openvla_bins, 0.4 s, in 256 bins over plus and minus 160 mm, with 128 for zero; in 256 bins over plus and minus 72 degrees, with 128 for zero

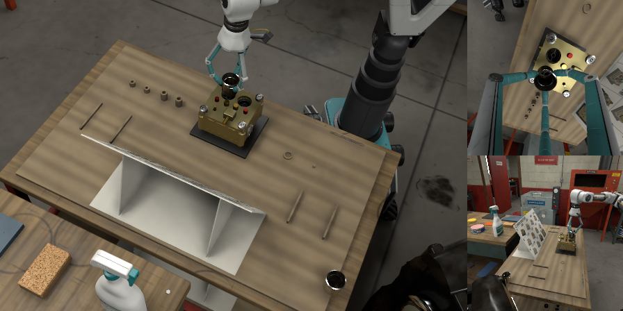R -9 -202 1446, -7 56 83, -51 69 -51, 38, tips 0 -25 199, 23 13 199, -22 13 199. Base. Camera 1250, 7 -56 -83

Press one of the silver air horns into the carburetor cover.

127 132 133 128 128 128 34 128 128 128 128 128 128 128 128 128 128 128 128
